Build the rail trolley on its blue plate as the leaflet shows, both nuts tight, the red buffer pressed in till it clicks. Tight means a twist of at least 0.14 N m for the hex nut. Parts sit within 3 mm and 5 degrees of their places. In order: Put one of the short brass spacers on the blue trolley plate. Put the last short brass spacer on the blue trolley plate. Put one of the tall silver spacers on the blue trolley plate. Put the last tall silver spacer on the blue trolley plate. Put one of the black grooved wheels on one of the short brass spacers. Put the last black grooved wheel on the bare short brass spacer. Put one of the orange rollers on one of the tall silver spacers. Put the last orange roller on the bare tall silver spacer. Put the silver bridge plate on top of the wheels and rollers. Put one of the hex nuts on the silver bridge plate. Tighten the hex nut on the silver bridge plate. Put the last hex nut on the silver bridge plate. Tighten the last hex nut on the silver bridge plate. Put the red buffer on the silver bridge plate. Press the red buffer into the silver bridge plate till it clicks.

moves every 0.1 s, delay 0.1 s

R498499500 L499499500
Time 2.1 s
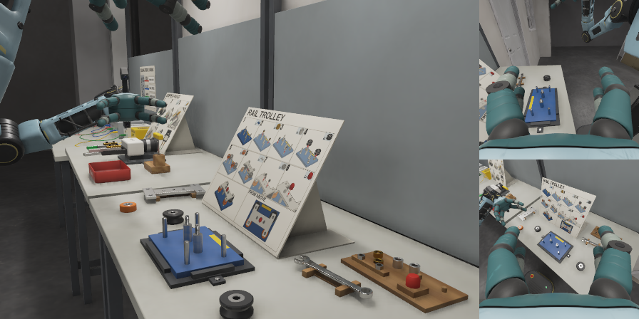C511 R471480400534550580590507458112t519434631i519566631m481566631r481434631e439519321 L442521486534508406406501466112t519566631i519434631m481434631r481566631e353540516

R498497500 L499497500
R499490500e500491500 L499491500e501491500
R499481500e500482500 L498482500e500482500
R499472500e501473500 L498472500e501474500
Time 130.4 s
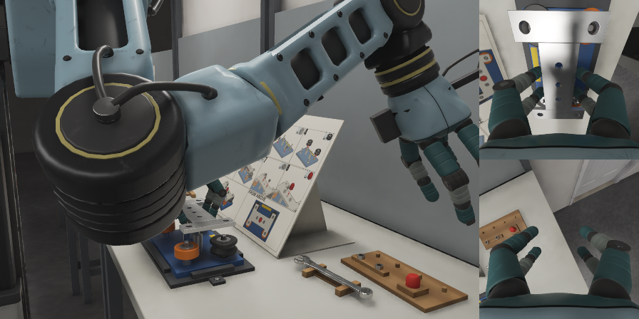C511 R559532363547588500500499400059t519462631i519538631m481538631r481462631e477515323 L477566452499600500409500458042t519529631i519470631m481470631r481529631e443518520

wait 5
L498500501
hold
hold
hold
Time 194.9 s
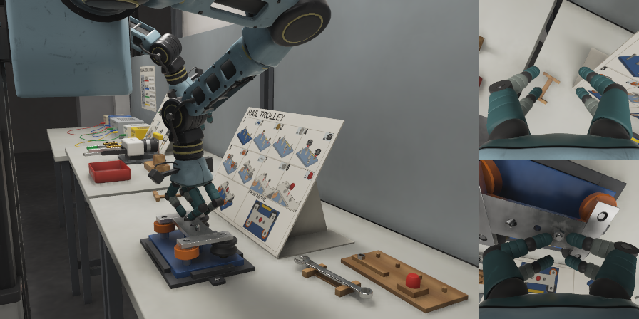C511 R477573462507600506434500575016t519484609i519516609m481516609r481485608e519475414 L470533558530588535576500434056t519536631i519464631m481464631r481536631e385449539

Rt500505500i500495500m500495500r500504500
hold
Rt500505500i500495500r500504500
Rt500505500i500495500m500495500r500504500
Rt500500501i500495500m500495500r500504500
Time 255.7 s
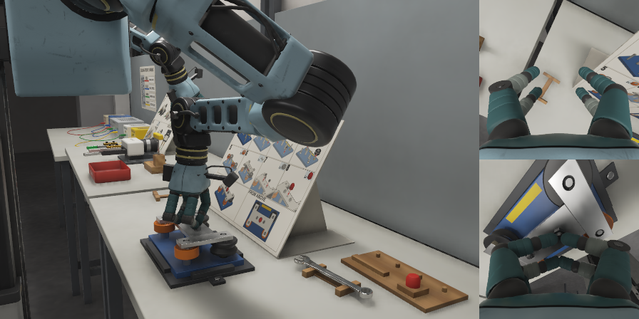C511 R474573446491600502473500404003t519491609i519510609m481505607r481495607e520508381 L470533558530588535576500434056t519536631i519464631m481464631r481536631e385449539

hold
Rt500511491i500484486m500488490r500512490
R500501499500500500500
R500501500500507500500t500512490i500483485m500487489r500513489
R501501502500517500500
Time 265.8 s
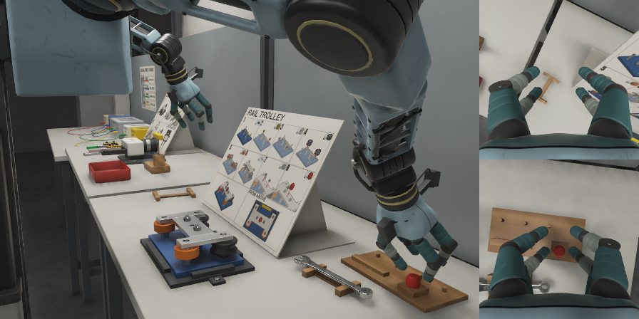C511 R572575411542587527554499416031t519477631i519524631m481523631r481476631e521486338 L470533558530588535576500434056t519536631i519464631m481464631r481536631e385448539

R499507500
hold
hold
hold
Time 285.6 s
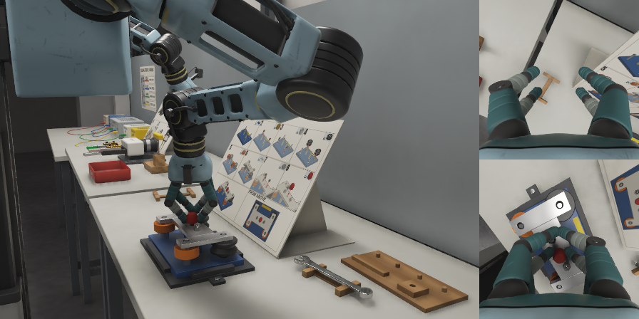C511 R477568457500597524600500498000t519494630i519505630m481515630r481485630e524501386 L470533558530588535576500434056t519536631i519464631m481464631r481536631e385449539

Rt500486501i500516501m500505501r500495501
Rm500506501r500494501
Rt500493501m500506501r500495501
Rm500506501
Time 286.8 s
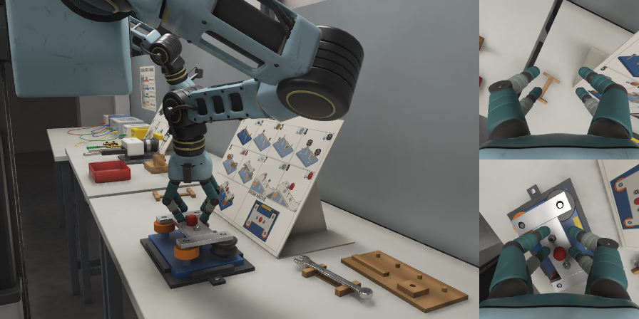C511 R477567457500597524600501498025t519480631i519521631m481523632r481478631e524500386 L470533558530589535576500434056t519536631i519464631m481464631r481536631e385449539

R499499499
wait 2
R500495497m500499500
R500491496
R500487495
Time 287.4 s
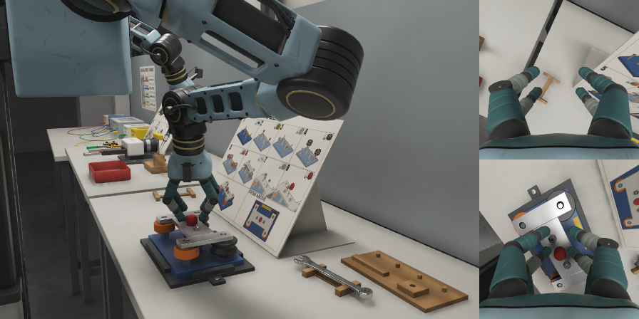C511 R477566457500597524600501498025t519480631i519521631m481521631r481479631e524500385 L470533558530588535576500434056t519536631i519464631m481464631r481536631e385449539

R500487495
R500490495
hold
hold
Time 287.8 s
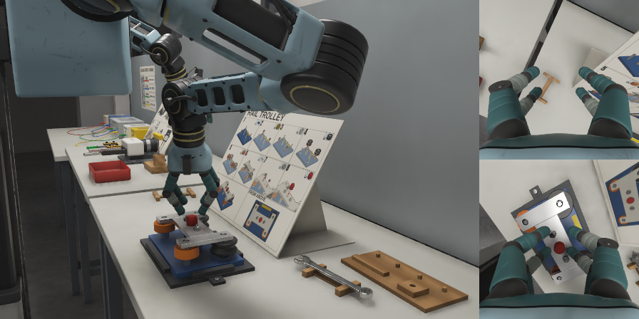C511 R477563456500597524600500498025t519480631i519521631m481521631r481479631e525498385 L470533558530588535576500434056t519536631i519464631m481464631r481536631e385449539

hold
hold
Rt500505500i500496500m500494500r500506500
hold
Rt500505500m500494500r500506500
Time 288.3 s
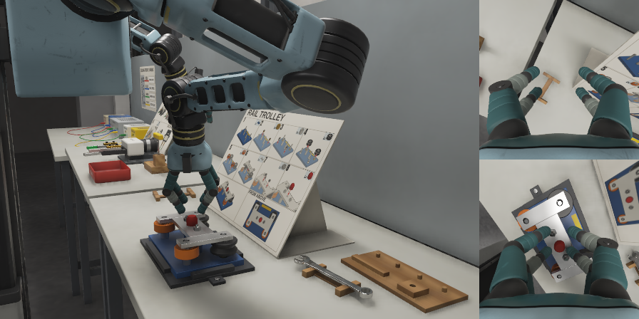C511 R477562456500597524600500498021t519482631i519519631m481518631r481482631e525498385 L470533558530588535576500434056t519536631i519464631m481464631r481536631e385449539

Rt500505500i500496501m500494500r500506500
Rt500505500i500496501m500494500r500506500
Rt500505500i500495500m500494500r500506500
Rt500505500i500494500m500494500r500506500
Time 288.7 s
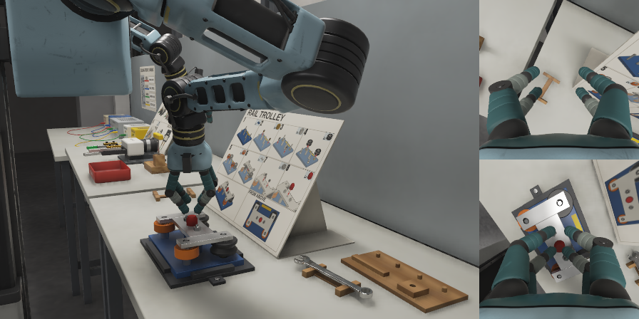C511 R477562456500597524600500498011t519488631i519515632m481511631r481489631e525498385 L470533558530588535576500434056t519536631i519464631m481464631r481536631e385449539

Rt500505500i500494500m500494500r500506500
Rt500505500i500494500r500505500
Rt500504500i500494500
Rt500504499i500494498m500493497r500507497
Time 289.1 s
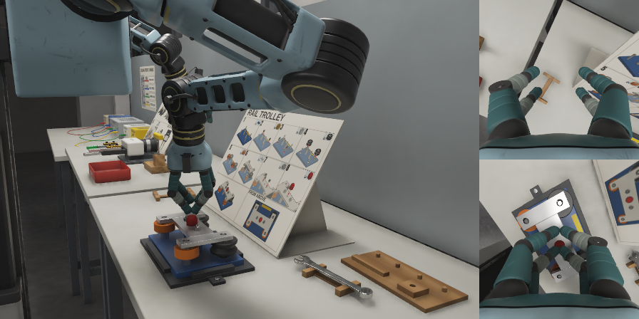C511 R477562456500597524600500498000t519494631i519508632m481507632r481493632e525498385 L470533558530588535576500434056t519536631i519464631m481464631r481536631e385449539

Rt500514493i500479489m500478488r500522488
Rt500519489i500472482m500470481r500530481
Rt500527481i500461468m500460467r500540467
Rt500527480i500460466m500459464r500541464
Rt500528479i500459463m500458461r500542461
Rt500528479m500458461
hold
R500500499
R500502499
R500504499
R500506499
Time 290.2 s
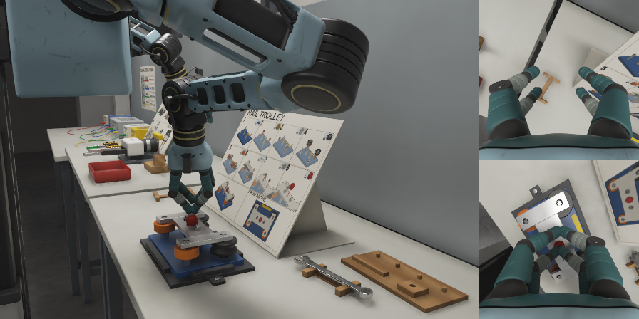C511 R477563456500597524600500498000t519497630i519506631m481505631r481496631e525498385 L470533558530588535576500434056t519536631i519464631m481464631r481536631e385449539

R499506499
R499508499
R499510499
R500512499
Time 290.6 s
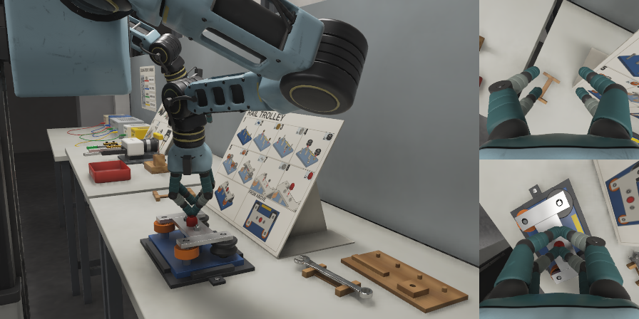C511 R477563456500597524600500498000t519497630i519506631m481505631r481496631e525498385 L470532558531588535576500434056t519536631i519464631m481464631r481536631e385449539

R500514499
R500517499501501500500
R500500499501500500500
hold
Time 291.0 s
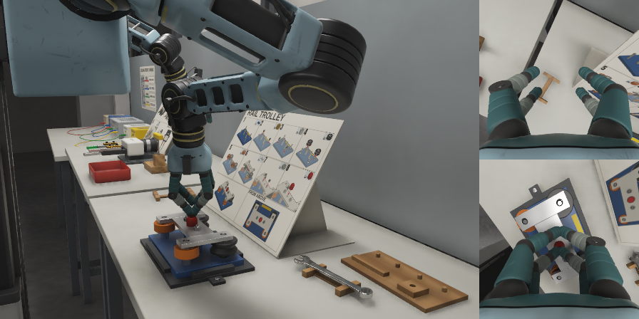C511 R477563456501597523600500498000t519497630i519506631m481505631r481496631e525498385 L470532558531588535576500434056t519536631i519464631m481464631r481536631e386449539

hold
Rm500458462
hold
hold
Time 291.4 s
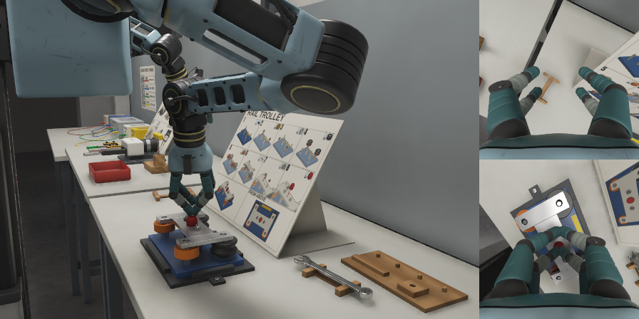C511 R477563456500597524600500498000t519497630i519506631m481505631r481496631e525499385 L470533558530588535576500434056t519536631i519464631m481464631r481536631e385449539

R499495498501501500500t500523483i500463468m500462468r500537468
R499489498t500504495i500484488m500484488r500515488
R502477497t500479501i500515499m500516499r500483499
R506467496t500475502i500527501m500528501r500472501
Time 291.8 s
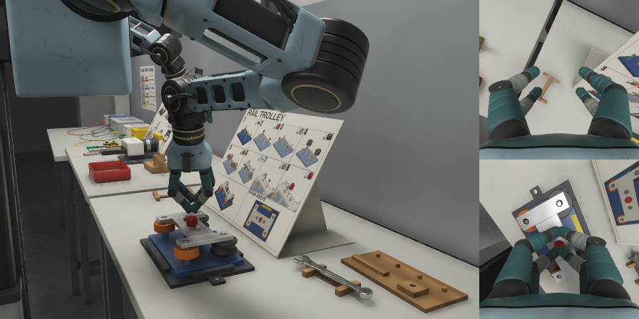C511 R477561456500597525600500498000t519495629i519505629m481505630r481495630e525498385 L470533558530588535576500434056t519536631i519464631m481464631r481536631e385449539

R515458492t500475503m500527502r500473502
R524454489t500485501m500518501
R531452486i500508500
R533452484
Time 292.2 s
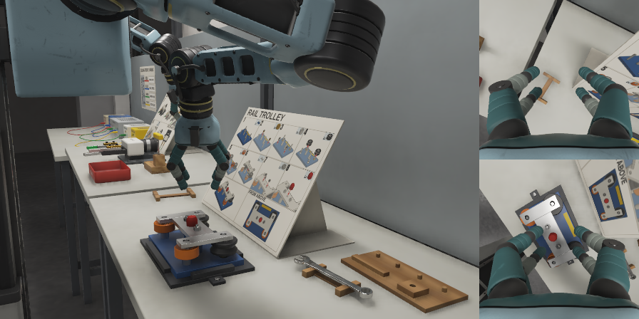C511 R482548454500597525600500498047t519468632i519531631m481531631r481469631e529492381 L470533558530588535576500434056t519536631i519464631m481464631r481536631e385449539

R532454484
R529459486
R523472490
R516486493499500499500
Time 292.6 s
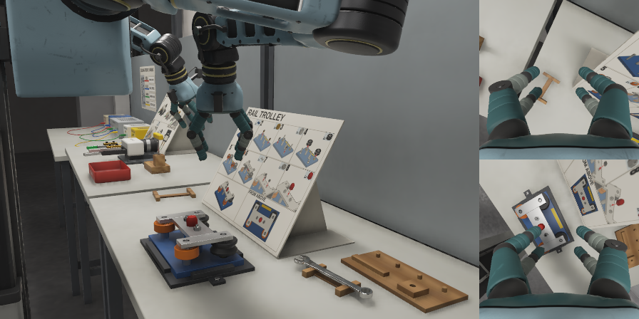C511 R493533449500597525600500498050t519467631i519533631m481533631r481467631e532482371 L470533558530588535576500434056t519536631i519464631m481464631r481536631e385449539

R509496496
R504499497
hold
hold
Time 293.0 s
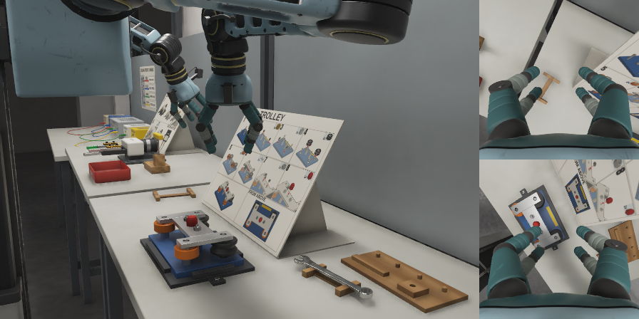C511 R496531448501597524600500498050t519467631i519533631m481533631r481467631e532480367 L470533558530588535576500434056t519536631i519464631m481464631r481536631e385449539

hold
hold
hold
hold
R500500498
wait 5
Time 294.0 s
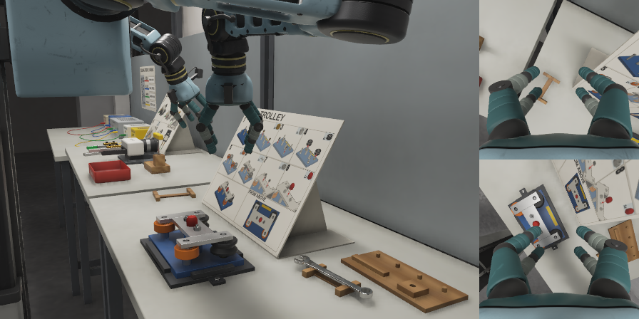C511 R496531447501597524600500498050t519467631i519533631m481533631r481467631e532480367 L470533558530588535576500434056t519536631i519464631m481464631r481536631e385449539

hold
hold
hold
hold
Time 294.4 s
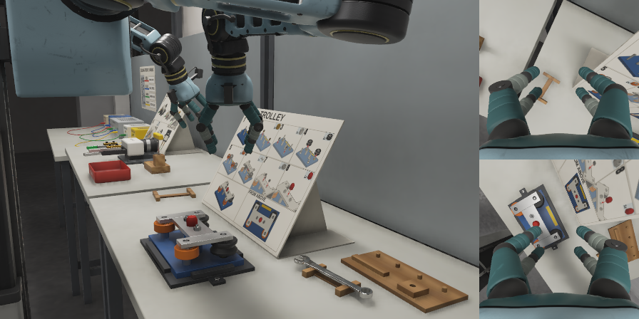C511 R496531447501597524600500498050t519467631i519533631m481533631r481467631e532480367 L470533558530588535576500434056t519536631i519464631m481464631r481536631e385449539

hold
hold
hold
hold
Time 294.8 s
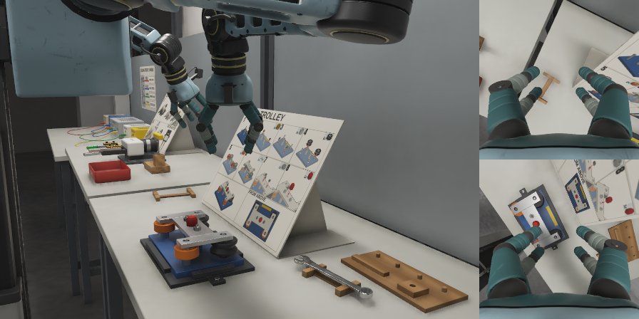C511 R496531447501597524600500498050t519467631i519533631m481533631r481467631e532480367 L470533558530588535576500434056t519536631i519464631m481464631r481536631e385449539

done
